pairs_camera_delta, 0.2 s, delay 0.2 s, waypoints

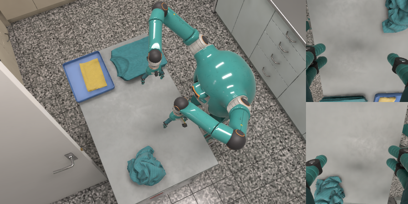R -6 -136 1711, -7 44 90, 90 -36 24, 99, tips 0 -59 146, 12 58 147, -12 57 147. L 120 112 1601, -7 44 90, -90 36 -25, 100, tips 0 59 145, 12 -58 147, -12 -58 147. Base. Camera 1794, -1 -40 -92

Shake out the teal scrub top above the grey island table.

R: position x=-1 y=+0 z=+1 rotation rx=-0.1 ry=-0.2 rz=+0.1 thumb thumb_x=+0 thumb_y=+0 thumb_z=+0 index index_x=+0 index_y=+0 index_z=+0 middle middle_x=+0 middle_y=+0 middle_z=+0 | L: position x=+0 y=+0 z=+0 rotation rx=-0.1 ry=-0.2 rz=+0.1 grip=-1 thumb thumb_x=+0 thumb_y=+0 thumb_z=+0 index index_x=+0 index_y=+0 index_z=-1 middle middle_x=+0 middle_y=+0 middle_z=+0 | base forward=-1 left=+30 turn_left=+0.0
